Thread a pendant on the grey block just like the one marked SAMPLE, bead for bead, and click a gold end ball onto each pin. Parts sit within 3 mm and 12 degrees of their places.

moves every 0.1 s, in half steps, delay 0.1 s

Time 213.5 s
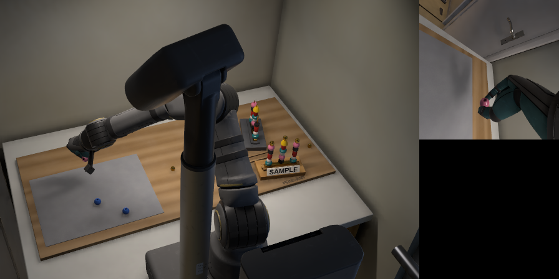C542 R422764525516594529412500548006t513526604i513553605m506537558e507681484

R536506541464512527500
R536506535460508532500
R537508531459508533500
R538510529458506535500
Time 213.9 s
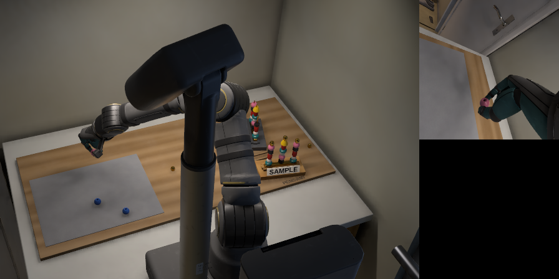C542 R427765530505599510416498555006t513526604i513553605m506537558e516685489

R539512525458506535500
R540514524458506535500
R542514522456506534500
R543514521456506534500
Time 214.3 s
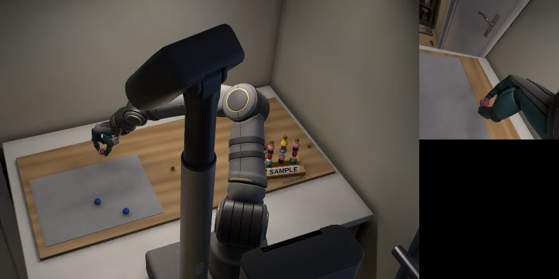C542 R432767533487598488419496558006t513526604i513553605m506537558e530696496

R544516519455506535500e590618526
R543518518456506536500e582622517
R541520516458508535500e572622508
R538524514458508535500
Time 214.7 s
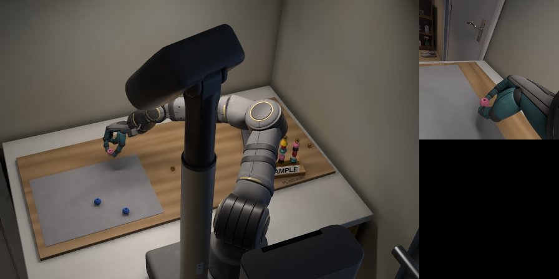C542 R438770535469589467421496562006t513526604i513553605m506537558e543713500

R537530513459506533500
R532542511467504527500
R529550512476502519500
R520556507
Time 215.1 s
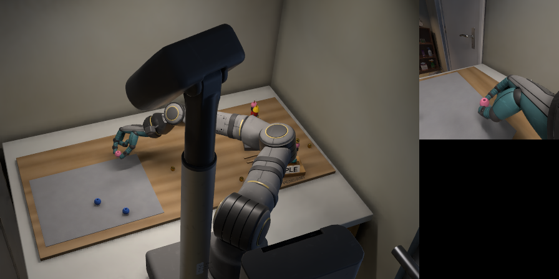C542 R443774537454574451424496565006t513526604i513553605m506537558e549729499

R513554503
R506540502
R503524500
hold
